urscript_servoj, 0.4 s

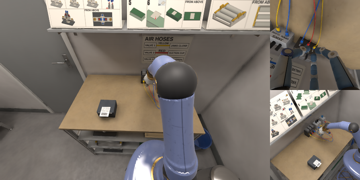R joints -31 23 -27 107 15 24 -94, 612 69 146, 50 0 -87, -1 100 0, 16, tips 0 -24 145, 7 4 147, -16 4 148. Torso joints 530. Base. Camera 20 154 694, 68 3 -73, 4 -100 0
servoj([-0.5365, 0.3963, -0.4658, 1.8605, 0.2592, 0.4155, -1.6383])
rq_move(226)
set_thumb([0.000, -0.024, 0.145])
set_index([0.007, 0.004, 0.147])
set_middle([-0.016, 0.004, 0.148])
set_torso([0.530])
set_base([0.000, 0.000, 0.0000])

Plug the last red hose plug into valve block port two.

servoj([-0.5357, 0.3984, -0.4658, 1.8580, 0.2590, 0.4187, -1.6381])
rq_move(174)
set_thumb([0.000, -0.033, 0.146])
set_index([0.029, 0.016, 0.147])
set_middle([-0.029, 0.017, 0.147])
